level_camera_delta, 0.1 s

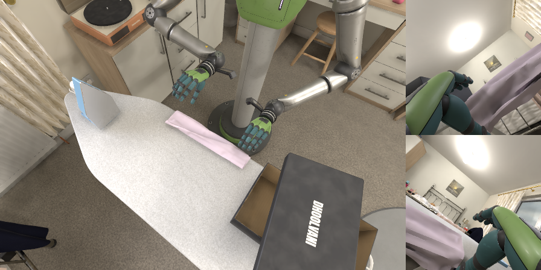R -78 657 497, -50 55 -67, -32 -84 -44, 96, tips 15 -11 123, 21 102 126, 4 107 125, -13 107 122, -27 102 104. L 135 721 330, -53 44 -72, 25 90 36, 96, tips 15 13 123, 21 -105 124, 4 -106 125, -13 -106 121, -28 -103 103. Camera 1588, -2 89 46, 100 2 0

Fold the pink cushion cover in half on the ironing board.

R510538491493500505500t500500500i500505499m500500500r500500500l499503498 L495506494501500499500t500500500i500500500m500500500r500500500l500498500
